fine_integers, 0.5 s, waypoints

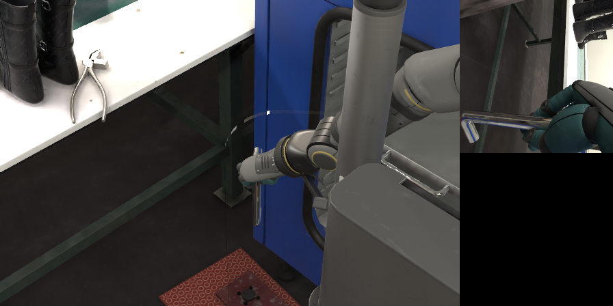R 25 415 862, 37 39 -84, -72 70 1, 0, tips 13 40 102, 18 44 105, 3 35 102. Camera -620 -222 1747, 50 55 -67, 73 -69 -2
2543,41502,86175,-10080,23978,3045,0,1295,3980,10201,1843,4439,10546,332,3534,10156

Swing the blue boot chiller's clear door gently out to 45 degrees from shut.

1324,40332,86169,-10452,23967,3065,0,1490,5958,9112,1543,2140,9246,420,3297,10035
